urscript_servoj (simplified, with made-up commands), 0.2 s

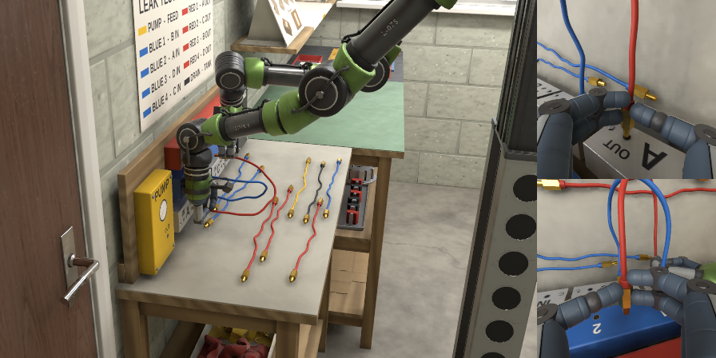R joints -21 24 72 -25 -101 -78, 590 -41 1017, 0 26 -96, -9 96 26, 4, tips 0 -12 126, 12 9 131, -12 10 131. L joints -11 33 37 -5 -71 -79, 617 50 909, -2 -57 -82, 3 82 -57, 2, tips 0 12 128, 12 -5 130, -12 -10 132. Torso joints 837. Base. Camera 184 1411 1614, 18 -90 -40, -98 -21 2
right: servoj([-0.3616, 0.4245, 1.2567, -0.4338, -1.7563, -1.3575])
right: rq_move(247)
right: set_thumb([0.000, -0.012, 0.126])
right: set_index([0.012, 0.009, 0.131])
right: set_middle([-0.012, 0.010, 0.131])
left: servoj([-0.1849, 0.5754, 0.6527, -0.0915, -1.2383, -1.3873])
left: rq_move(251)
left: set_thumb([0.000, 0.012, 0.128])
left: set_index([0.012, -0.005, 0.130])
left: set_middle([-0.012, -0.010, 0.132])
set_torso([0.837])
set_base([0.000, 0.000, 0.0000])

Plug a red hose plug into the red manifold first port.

right: servoj([-0.3618, 0.4234, 1.2593, -0.4339, -1.7574, -1.3578])
right: rq_move(255)
right: set_thumb([0.000, -0.003, 0.121])
right: set_index([0.012, 0.000, 0.125])
right: set_middle([-0.012, 0.000, 0.125])
left: servoj([-0.1852, 0.5309, 0.7299, -0.0907, -1.2718, -1.3902])
left: rq_move(255)
left: set_thumb([0.000, 0.004, 0.123])
left: set_index([0.012, 0.002, 0.126])
left: set_middle([-0.012, 0.000, 0.126])
set_base([0.000, 0.000, -0.0001])
